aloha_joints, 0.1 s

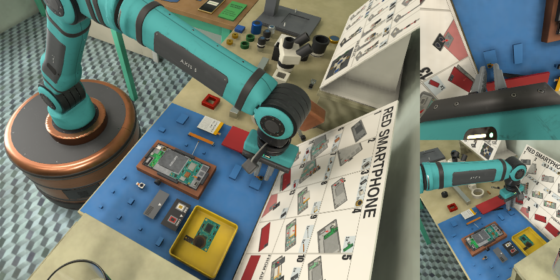R joints 3 30 72 0 78 -97, 942 -45 33, 0 0 -100, -100 -6 0, 16. Camera 1005 -427 639, -30 53 -80, 86 52 2
[0.051, 0.516, 1.263, 0.000, 1.356, -1.687, 0.15]

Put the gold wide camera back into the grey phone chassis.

[0.051, 0.518, 1.276, 0.000, 1.342, -1.687, 0.15]
